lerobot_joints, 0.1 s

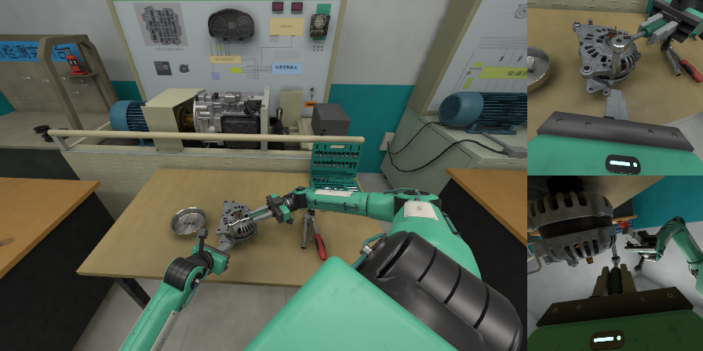R joints 10 66 -36 86 -15 63 65, 512 -367 151, 29 95 -6, -96 29 1, 21. L joints 29 3 -61 93 -150 49 -4, 507 -232 98, 32 -76 -57, -92 -39 0, 0. Torso joints 681. Camera 119 -61 735, 59 -52 -62, -67 -75 0
{"right_j1.pos": 10.5, "right_j2.pos": 66.2, "right_j3.pos": -36.3, "right_j4.pos": 86.3, "right_j5.pos": -14.8, "right_j6.pos": 62.8, "right_j7.pos": 64.8, "right_grip.pos": 19, "left_j1.pos": 28.8, "left_j2.pos": 2.5, "left_j3.pos": -60.7, "left_j4.pos": 92.9, "left_j5.pos": -150.1, "left_j6.pos": 49.0, "left_j7.pos": -3.7, "left_grip.pos": 0, "t1.pos": 681.2}

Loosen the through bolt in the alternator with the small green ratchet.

{"right_j1.pos": 20.2, "right_j2.pos": 61.7, "right_j3.pos": -40.5, "right_j4.pos": 77.8, "right_j5.pos": -21.7, "right_j6.pos": 75.2, "right_j7.pos": 69.4, "right_grip.pos": 0, "left_j1.pos": 28.8, "left_j2.pos": 2.6, "left_j3.pos": -60.7, "left_j4.pos": 92.9, "left_j5.pos": -150.0, "left_j6.pos": 48.9, "left_j7.pos": -3.7, "left_grip.pos": 0, "t1.pos": 681.2}
